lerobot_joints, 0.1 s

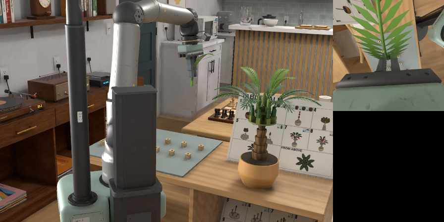R joints 9 9 -45 92 -2 82 94, 311 -345 358, -12 -8 -99, -55 84 0, 11. Torso joints 516. Base. Camera -1233 258 686, 91 -29 -28, -30 -95 2
{"j1.pos": 8.6, "j2.pos": 9.0, "j3.pos": -44.6, "j4.pos": 92.4, "j5.pos": -1.8, "j6.pos": 81.9, "j7.pos": 94.2, "grip.pos": 10, "t1.pos": 515.8, "forward.pos": 0.0, "left.pos": 0.0, "turn_left.pos": 0.0}

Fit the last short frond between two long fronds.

{"j1.pos": 10.8, "j2.pos": 9.2, "j3.pos": -47.9, "j4.pos": 89.9, "j5.pos": -1.5, "j6.pos": 86.0, "j7.pos": 103.0, "grip.pos": 0, "t1.pos": 515.8, "forward.pos": 0.1, "left.pos": 0.1, "turn_left.pos": 0.0}
